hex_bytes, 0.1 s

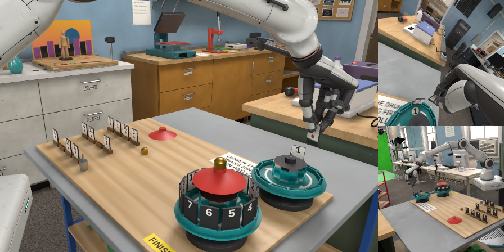R 332 261 750, 5 100 3, 89 -6 46, 0, tips 21 56 176, 33 76 178, 9 77 178, -14 60 80, -31 59 72. Base. Camera 465, 1 34 94, 100 -2 0

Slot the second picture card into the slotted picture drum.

7FC7F68B4800800800FEE800800800800800800800800800800800800800800800800800800
